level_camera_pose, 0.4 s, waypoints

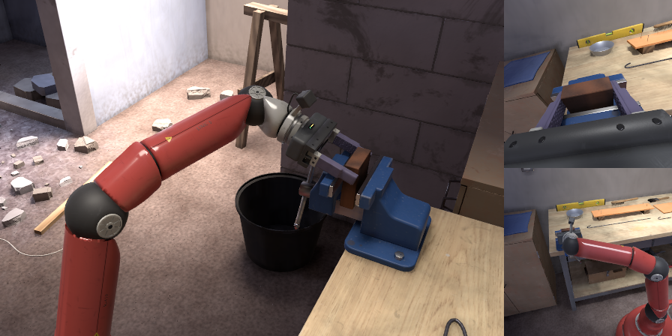R 194 503 747, 84 31 -45, -47 0 -88, 71. Camera 1518, 0 56 83, 100 -1 0
R549626437584531455453500412071

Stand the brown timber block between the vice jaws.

R549626437584531455452500412094
